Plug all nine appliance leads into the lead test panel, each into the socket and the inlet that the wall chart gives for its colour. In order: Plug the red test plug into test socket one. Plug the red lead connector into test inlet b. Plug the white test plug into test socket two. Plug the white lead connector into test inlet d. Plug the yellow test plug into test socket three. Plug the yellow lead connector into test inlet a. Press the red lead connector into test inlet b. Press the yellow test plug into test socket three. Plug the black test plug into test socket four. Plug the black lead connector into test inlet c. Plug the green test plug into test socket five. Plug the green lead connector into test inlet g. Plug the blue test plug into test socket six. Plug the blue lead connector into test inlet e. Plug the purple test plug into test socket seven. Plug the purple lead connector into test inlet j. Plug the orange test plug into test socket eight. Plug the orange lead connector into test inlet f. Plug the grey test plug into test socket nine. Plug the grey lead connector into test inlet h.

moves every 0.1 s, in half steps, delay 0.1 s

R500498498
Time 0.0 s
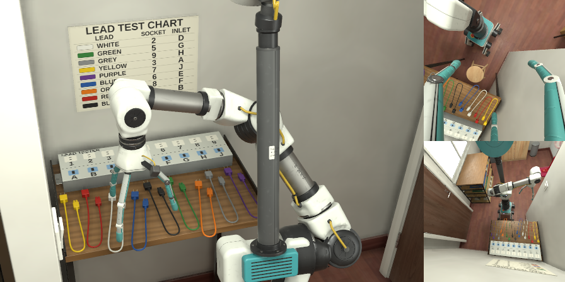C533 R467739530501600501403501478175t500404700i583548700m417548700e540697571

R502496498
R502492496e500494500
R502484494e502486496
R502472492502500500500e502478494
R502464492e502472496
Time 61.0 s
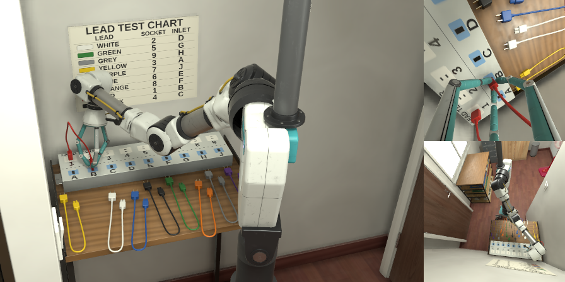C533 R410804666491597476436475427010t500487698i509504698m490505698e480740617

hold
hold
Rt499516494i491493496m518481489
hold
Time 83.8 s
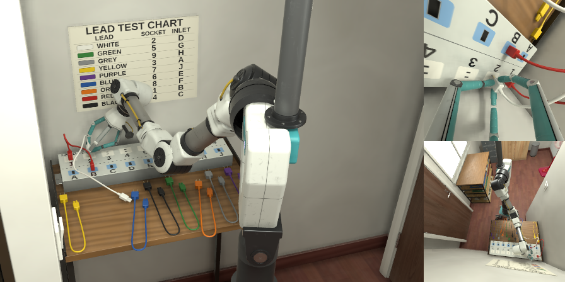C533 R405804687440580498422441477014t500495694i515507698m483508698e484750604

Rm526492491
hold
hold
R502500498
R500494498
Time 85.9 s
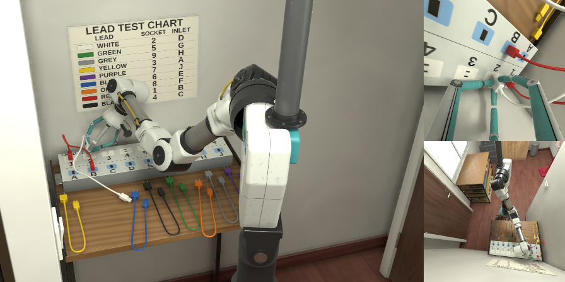C533 R405804687443582497420444478015t500494695i515507697m483508698e484749606

R504494500498490502500t501500500m526492490
R506496502i474495491
R504498500
hold
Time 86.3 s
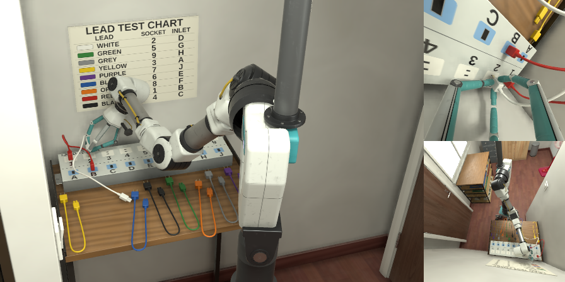C533 R405804687443582494421443475015t500493695i515507698m483507698e484749607

R502498498
hold
hold
Rt501500500
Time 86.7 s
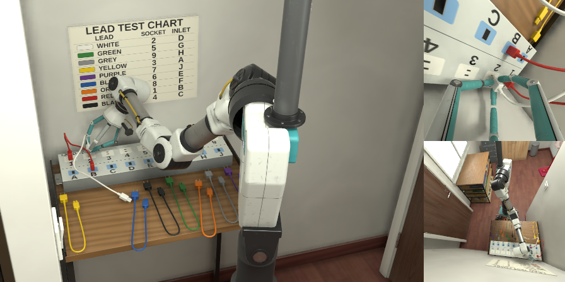C533 R405804687443582494422443475015t500493695i515507698m483507698e484749608

hold
Rm527494490
R502494498
hold
R502494500
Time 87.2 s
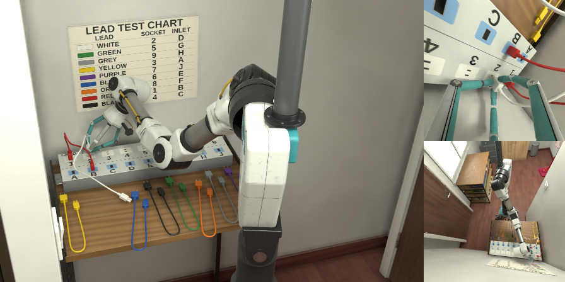C533 R405804687443582494422443475015t500493695i515507698m483507698e484749608

Ri473496490
R502496500t501500500
R502500498t501500500
R502502498t501500500
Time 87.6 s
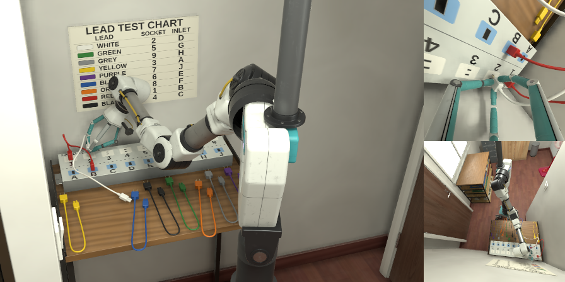C533 R405804688443582494422443475015t500493695i515506697m483507698e484749608

R504504496t501500500
R504504496t501500500i474496491
R502502496t501500500
Rt501500500
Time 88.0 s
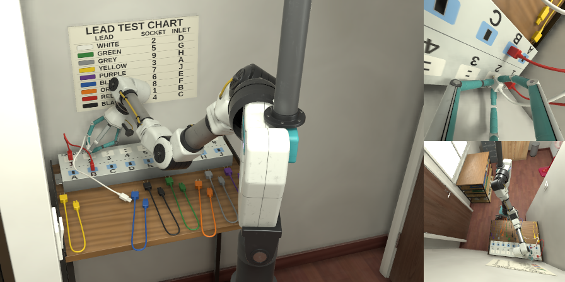C533 R405805687443582494422443475015t500493695i515506698m483507698e484749608

Rt501500500i473496490
R502500498t501500500
Rt501500500
Ri473496491
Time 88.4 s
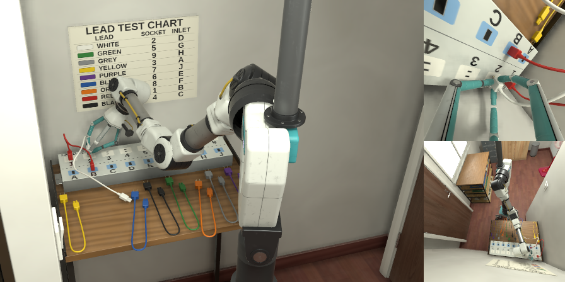C533 R405805687443582494422443475016t500492695i515507697m483508698e484749608

Rt501500500i474497491
R502504498t501500500
R502508498
hold
Rt501500500
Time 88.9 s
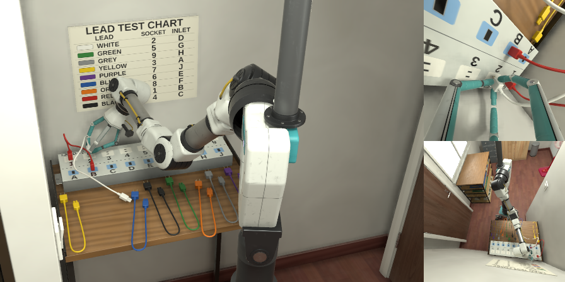C533 R405806687443582494422443475016t500492695i515507697m483508698e485749608

Rt501500501m526494491
Rt501500500
Rt501500500
Rt501500500i473496491
Ri486498496m514497496
Ri500500501m500500501
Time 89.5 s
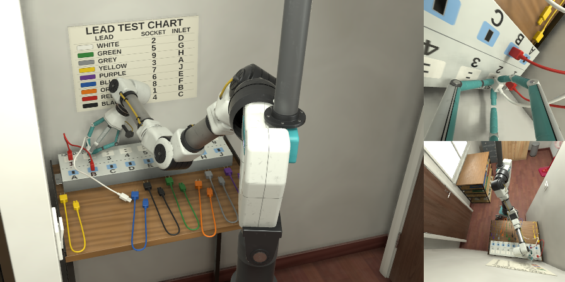C533 R405806687443582494422443475016t500492696i515507697m483508698e485749608

Rt500499500i501501500m499500500
Rt500498500i501501500m499501500
Rt500497500i501501499m499501499
Rt500497500i502501499m499501499
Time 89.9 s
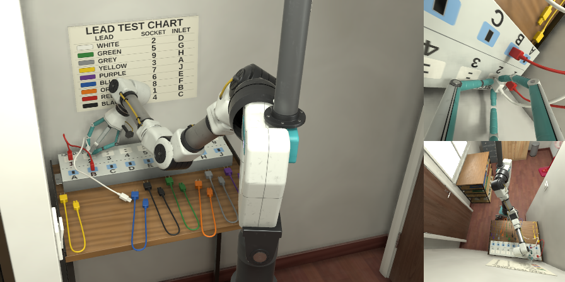C533 R405807687443582494422443475020t500491696i517508698m481508699e485749608

Ri502501500m498501500
Ri501501500m499501500
R500494498498498494500t500493502i500501501m500501501
R498490500496496484500t500491503i500502501m501501501
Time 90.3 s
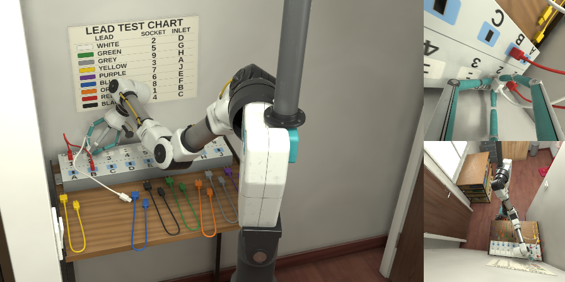C533 R405807687443582494422443475024t500488696i519509698m479510698e485749608

R496486502493492476500t500492503i501502502m501501501
R494484504493492470500t500495502i501501501
R498486504493492474500t500496501
R500488502
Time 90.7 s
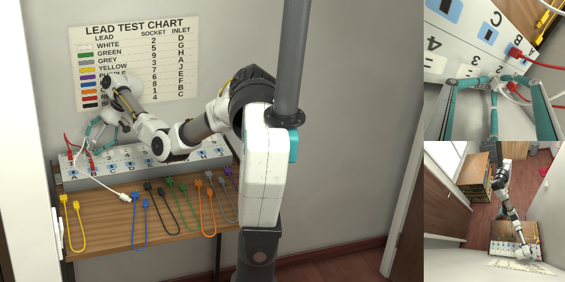C533 R405806688452587490417451474032t500479699i520511699m480511699e482744613

hold
R504494496500500498500m500501500
R502496496
hold
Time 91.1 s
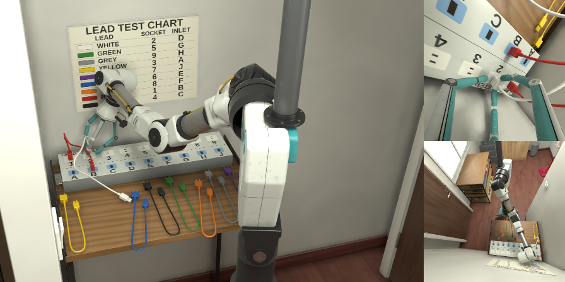C533 R405805688459590487414457473033t500477700i520511699m480511699e480740617

hold
Rt500503500i498499500m502499500
Rt500509500i493496500m507496500
Rt500503499i497499499m503498499
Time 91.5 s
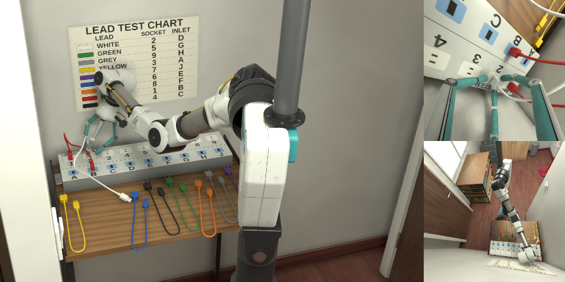C533 R405805688459590487414457473033t500477700i520511699m481512699e480740617

Rt500508497i487493496m512493496
Rt500516493i475487489m523487490
Rt500523491i467482485m532482485
Rt500515493i467484485m531484485
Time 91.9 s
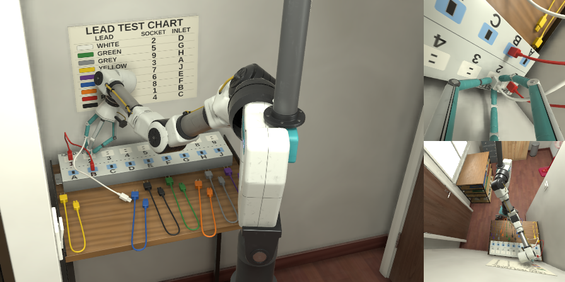C533 R405805688459590487414457473017t500490696i517507699m484507698e480740617

Rt500513495
Rt500512495
Rm531486485
hold
R504500500i467486485
R504506500
R504512500
R504516500
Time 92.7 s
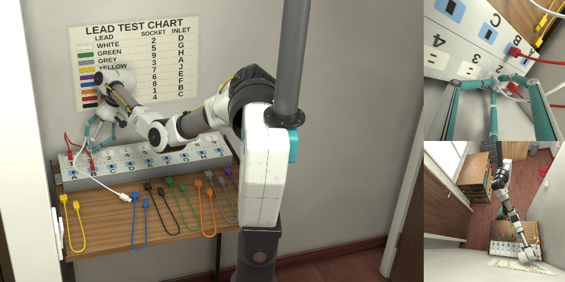C533 R405805688459590487414457473015t500493694i517507698m485506698e480740617

R504520500
R504524498
R504526498t500510497i466484485m532485486
R504526498t500509497m532485485
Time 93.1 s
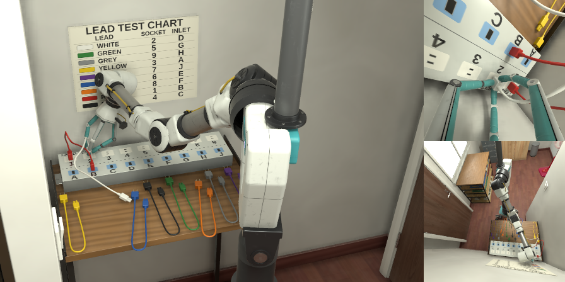C533 R405807688458590487414456473014t500494694i517508698m485507698e480740618

hold
Rt500511496i468483486m530484486
R504510498
R502502496t500510496
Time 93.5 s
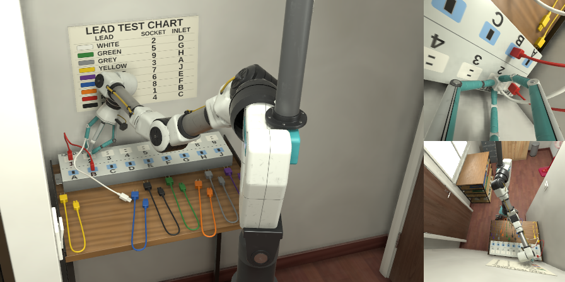C533 R405808688458590487414456473014t500495694i517508698m485508698e480740618

R502496496
R502492496
hold
hold
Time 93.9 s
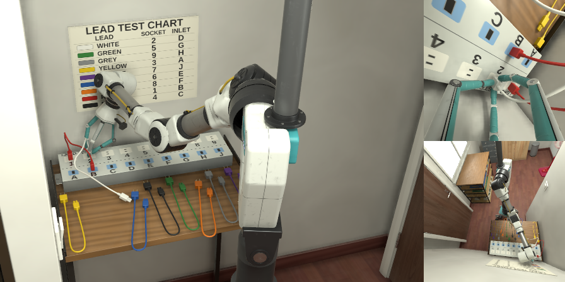C533 R405807688459590487414457473014t500494694i517506698m485506698e480740618

R504496498t500512495i468486486m530486486
R504500498
hold
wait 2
Rt500506498i483493494m516493494
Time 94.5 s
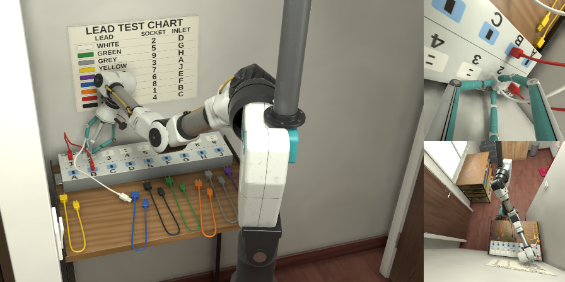C533 R405807688459590487414457473015t500494694i517507698m485507698e480740617

Rt500500501i500500501m500500501
Rt500499500i501500500m499500500
Rt500498500i501500500m499500500
Ri501500499m499501499
Rt500497500i501501500m498501500
Ri501501500
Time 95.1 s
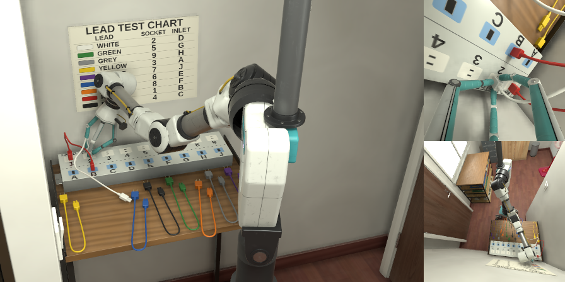C533 R405808688459590487414457473021t500491694i520508698m482508698e480740617

Rm499500500
R504494498t500495502i500501500m499501500
R504490498t500491504i500502501m499502501
R508482498t500490504i500503501m499503501
R512474498t500493503m499502501e494492504
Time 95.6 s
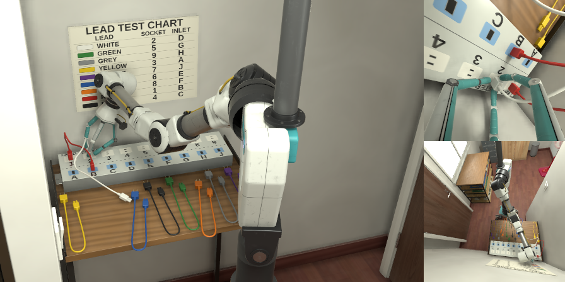C533 R405807688459590487414457473028t500483697i520510699m481510699e480740617

R520466494t500495501
R534456485500500498500m499501500
R553456463502508486500t500499500
R572468432505520468500
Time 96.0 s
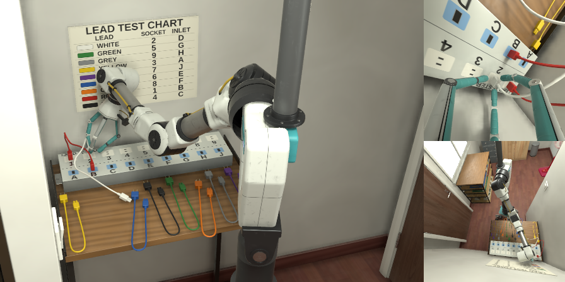C533 R409802687460591488414458473034t500477699i520511700m480512699e480741615

R584486404509534450500
R589502386513542440500
R585514378517546436500
R575520374520548434500e504534398
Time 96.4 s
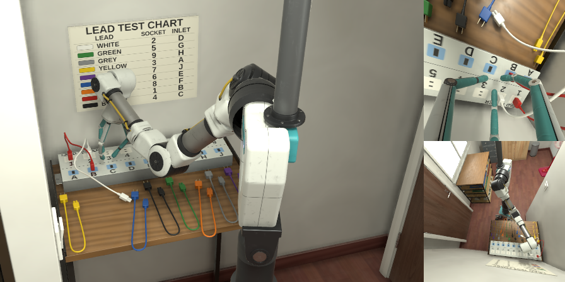C533 R424800673483599498402483488034t500476699i520512700m479512699e482750601

R563524375525548435500e498522402
R551530377529548437500e482506394
R543534383533546439500e469490391
R533538389537544443500e459476391
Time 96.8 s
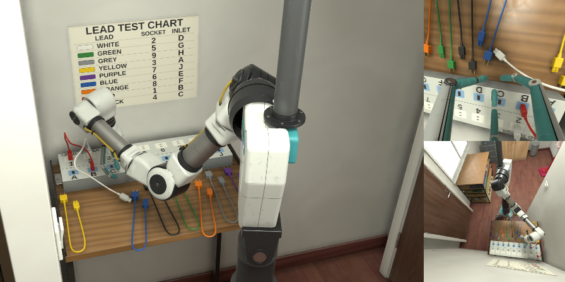C533 R437805654520597512403518516034t500476699i520512700m479512699e483755583

R522534403535536451500e458468411
R512534426529526461500e467470441
R505524452519516476500
hold
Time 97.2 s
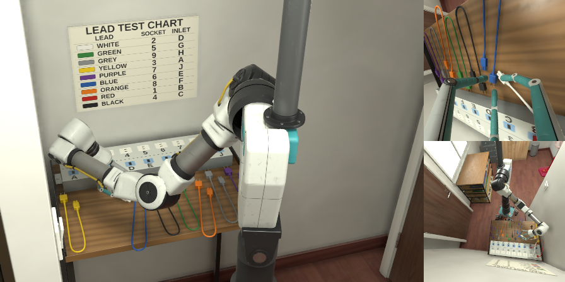C533 R442810640548585522416537540034t500476699i520512700m479512699e477751566

R502504490
hold
R502498498500500500500
R502498498
R502498500t500502500i499499500m502499500
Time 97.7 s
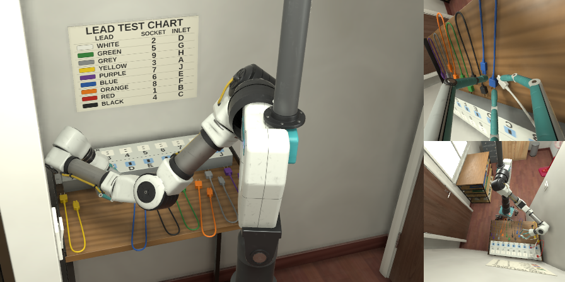C533 R443812638551582524418539543034t500476699i520512700m479512699e476750564

R502496504492500502500t500506499i492495498m508496498
R500496510482500506500t500501500i499500500m501499500
R500494514472500511500
R500494516466500513500t500498501i503502501e469476535
R500494514464500515500e463468533
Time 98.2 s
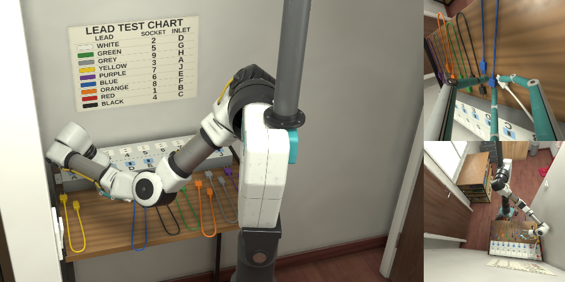C533 R442812639549585517417540540029t500479699i518510699m482510699e475749567

R500496512464500515500e459460533
R500502512464500515500e461460537
R500508510468500515500e469466541
R498518508478500511500
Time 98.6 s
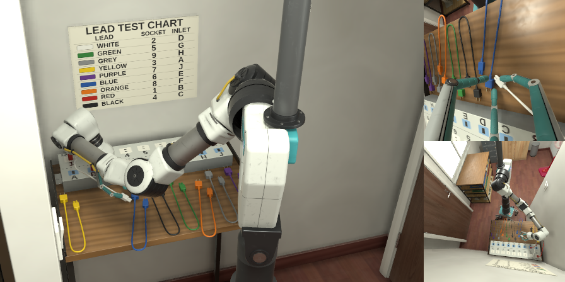C533 R442812641542591499414541531030t500478700i519511700m481511699e469744572

R496524506488500506500
R496524502
R498518500
hold
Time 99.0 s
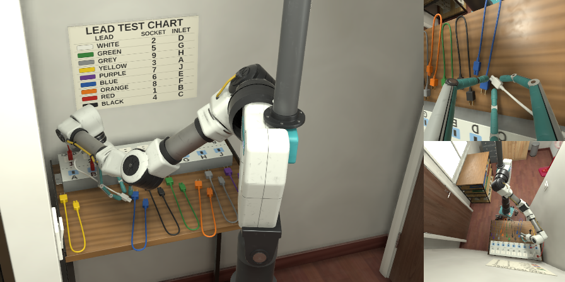C533 R441816641539592489413540527030t500478700i519511700m481511699e466741576

hold
R502498498
R502498498
hold
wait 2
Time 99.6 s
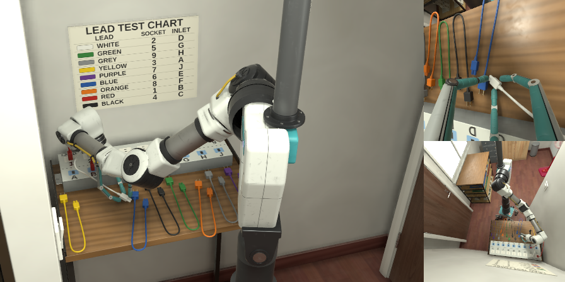C533 R440817642538592489412540527030t500478700i519511700m481511699e466742577

hold
R502498500
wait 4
Rt500505500i496497500m504498500
Rm508495500
Rt500505500i496498500m504498500
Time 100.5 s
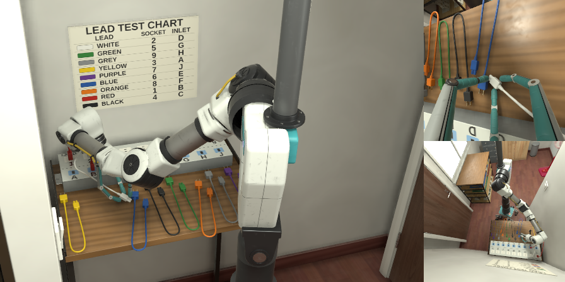C533 R440818642538592489412540527028t500480700i518510700m482510699e466742577

Rt500505500i499500500m500501500
Rt500503499i495498499m504499499
Rt500508497i487493496m512493496
Rt500513494i479489491m521488491
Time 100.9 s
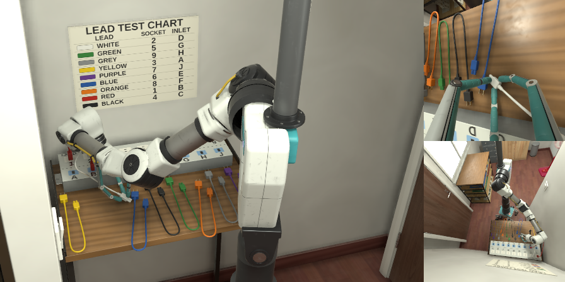C533 R440818642538592489412540527019t500487699i516508700m485508699e466742577

Rt500514494i476488489m524488489
Ri476490490m525490490
Ri476490490
Rt500509497
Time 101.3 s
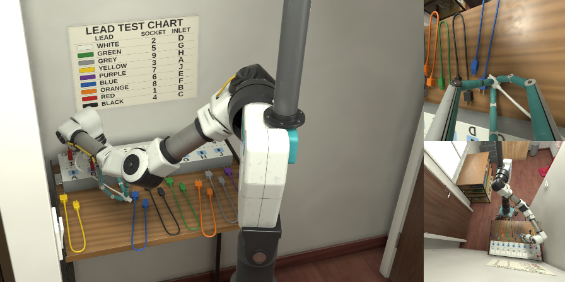C533 R440818642538592489412540527011t500492696i514505699m486505698e466741577

hold
R502496498i475491490m525491490
R504494498
R504484500
R506470502
R508452516496494514500e488486496
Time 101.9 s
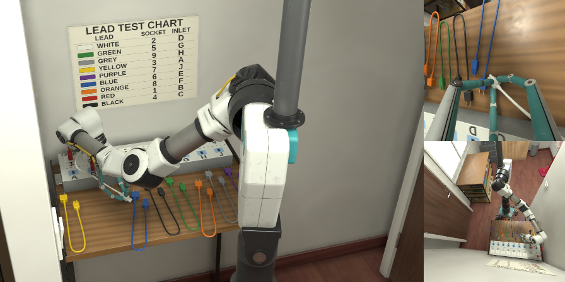C533 R440817642538592489412540527011t500493696i514505699m487505698e466742577

R515436536491484534500i475492490m526492490e480478494
R521430556485476554500e472468503
R524436565485472564500e477470523
R524450571488470570500i474492489e487478542
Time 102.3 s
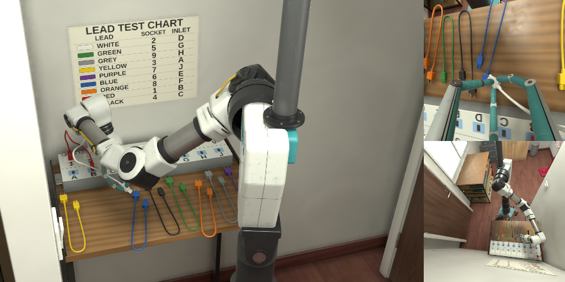C533 R441809647525596487406527520011t500493696i514505699m487505698e464739575

R524460575492470570500
R524464577496470572500t500508497
R526466579500470572500m527492489
R526470577504472574500i474493489
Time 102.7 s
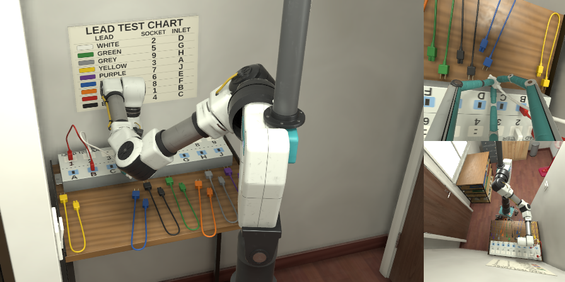C533 R442802659488598481401488503011t500493696i514505699m487505698e463736583

R524476577508472574500t500507498i473493489
R522486570510476570500
R519496560511480560500m527493489
R515506544509486546500e529506563
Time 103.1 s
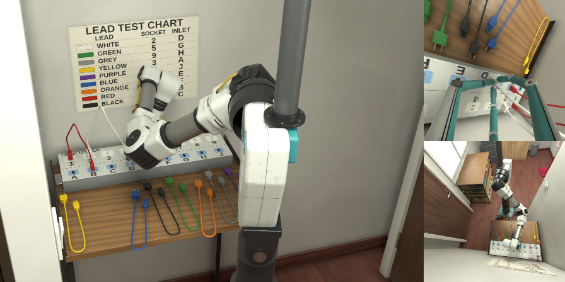C533 R443798672453585478415449487011t500493696i513505699m487505698e466737597

R509516528507492530500i474493490e525506545
R504516514e517504528
Ri473494489
R502504498502500502500t500506498
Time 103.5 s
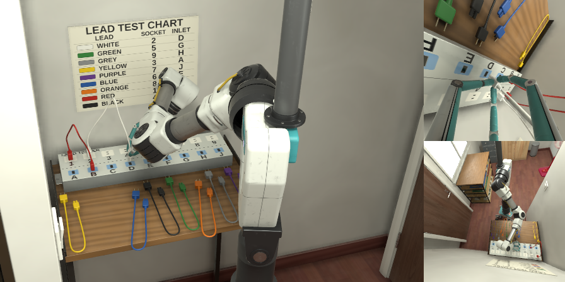C533 R443800678437574478429433479011t500493696i514505699m487506698e470738605

hold
Rm527493489
hold
Rm527494489
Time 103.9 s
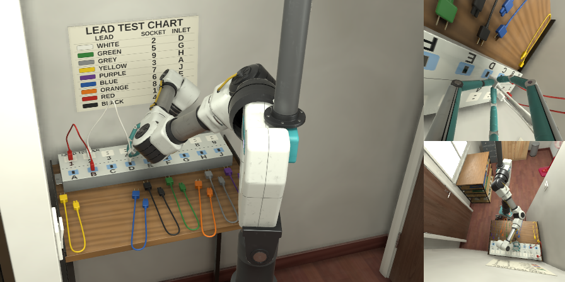C533 R443800678436574478429433479011t500493696i513506699m487506698e471738605

R498502494506500492500
R494506492510500484500t500505498
R494508490510500484500t500505499
hold
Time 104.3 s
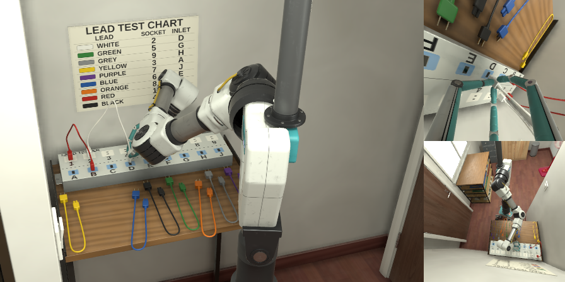C533 R443801678439577480427436477011t500493696i514506699m487506698e470739603

R502504496m528494489
R502502500
R502504500
R500504500t500504498i472494489
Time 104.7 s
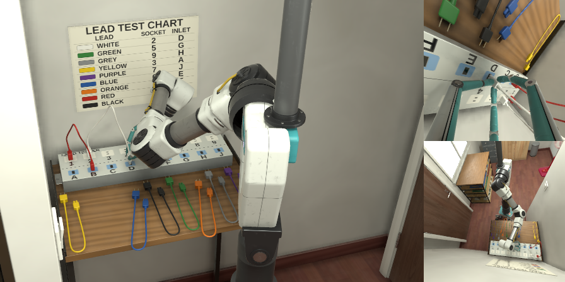C533 R442803678442580482424440476011t500493697i514506699m487506699e470740600

R502504500
R500504498i472494489
R500504498t500503499
R500504498
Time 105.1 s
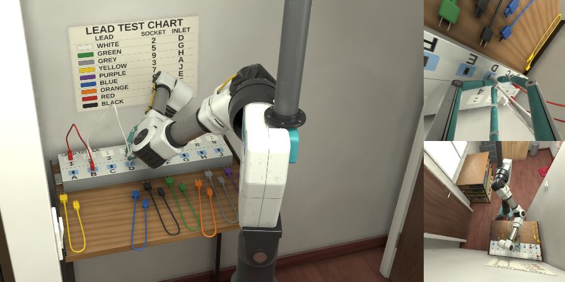C533 R442803678442580482424440476011t500494696i514507699m487507698e471740601

Rt500502500
hold
hold
hold
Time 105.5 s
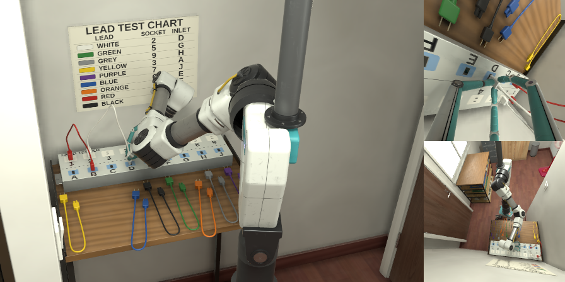C533 R442803678442580482424439476011t500494696i514507699m487507698e471740601

R500494498
R502488496
R502488496502502498500
R502490496506504496500
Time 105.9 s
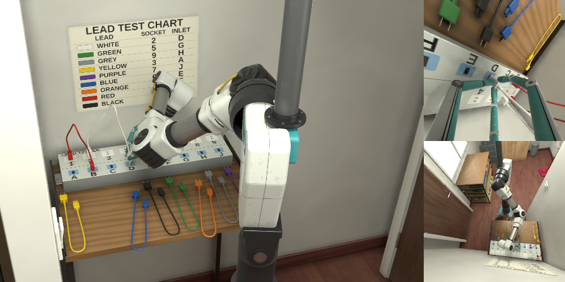C533 R442803678442580482424440476011t500494697i514507699m487507699e471740601

R502494498t500502499m528494488
R502498498504504498500
R502502498i471494488
R502504496t500502500
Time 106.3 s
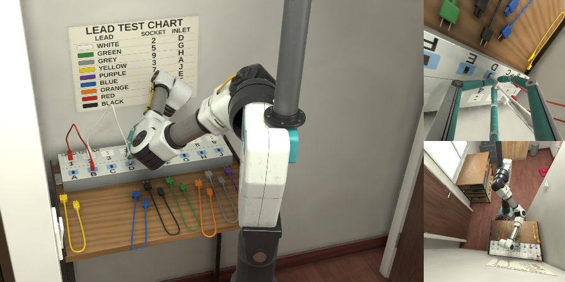C533 R442802678443581485422442476012t500493696i514507699m487507698e470740599

R502504496
R502504496
R502504498t500501500m529494489
R502506498
